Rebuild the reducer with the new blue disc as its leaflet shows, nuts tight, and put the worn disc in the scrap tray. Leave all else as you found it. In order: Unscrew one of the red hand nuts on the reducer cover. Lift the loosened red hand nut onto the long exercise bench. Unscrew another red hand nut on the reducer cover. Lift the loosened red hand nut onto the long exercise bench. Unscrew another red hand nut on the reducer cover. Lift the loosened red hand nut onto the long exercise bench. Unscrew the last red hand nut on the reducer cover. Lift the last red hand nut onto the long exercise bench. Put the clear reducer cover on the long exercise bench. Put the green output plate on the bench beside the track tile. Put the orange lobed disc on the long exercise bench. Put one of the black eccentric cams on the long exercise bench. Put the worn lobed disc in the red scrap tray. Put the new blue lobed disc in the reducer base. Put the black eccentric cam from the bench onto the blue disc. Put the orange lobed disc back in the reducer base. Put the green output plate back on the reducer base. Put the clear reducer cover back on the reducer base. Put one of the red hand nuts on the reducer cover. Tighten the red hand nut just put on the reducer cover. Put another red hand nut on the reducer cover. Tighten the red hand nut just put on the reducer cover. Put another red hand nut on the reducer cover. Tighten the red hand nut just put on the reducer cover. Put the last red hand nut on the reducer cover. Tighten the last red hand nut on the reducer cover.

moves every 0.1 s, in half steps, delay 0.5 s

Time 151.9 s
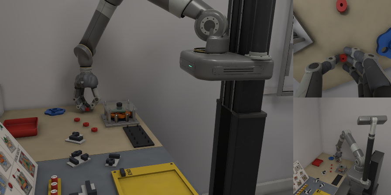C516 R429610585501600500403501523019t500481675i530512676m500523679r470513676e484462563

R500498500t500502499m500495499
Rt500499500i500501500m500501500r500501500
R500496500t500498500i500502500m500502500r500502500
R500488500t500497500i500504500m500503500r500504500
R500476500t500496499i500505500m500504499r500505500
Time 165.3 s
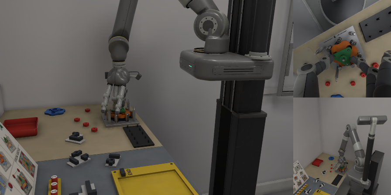C516 R472598557501600500477500403050t500462676i530622659m500535678r470625657e504435559

hold
Rt500512500m500488500
Rt500502499m500497499r500499501
Rt500505498i500501499m500491497r500495504
Rt500509496i500496503m500485494r500493506
Ri500493506m500484495r500493506
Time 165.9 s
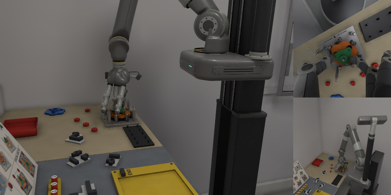C516 R472598557500600500477500403043t500466676i530622660m500532678r470625657e504435559

Rt500510497i500492506r500492506
Ri500494504r500492506
R500500500r500492506
R500494500i500495503r500492505
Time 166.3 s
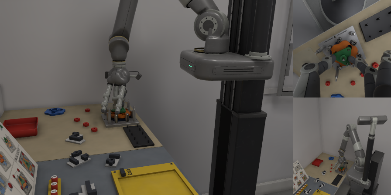C516 R472597557500600500477500403037t500469676i530621660m500529679r470624658e504435559

R500484500i500493504r500492505
R500470500i500493504r500492505
R500458500i500494503r500492505
R502446499i500495503r500493504
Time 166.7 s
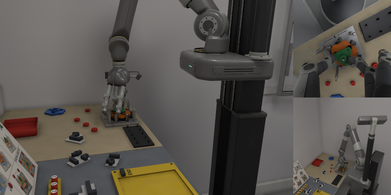C516 R472597557500600500477500403037t500468676i530610668m500529678r470613666e504435559

R500440494i500495502r500496502
R496448480
R491460463
R486478441i500497501r500498500
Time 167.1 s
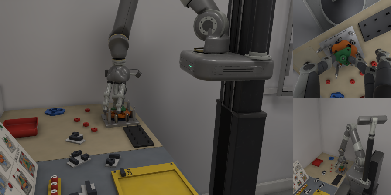C516 R472594557500600500477500403037t500468676i530604672m500529678r470605671e507433559

R483492419
R481498408r500498501
R481500402r500498501
R481500402
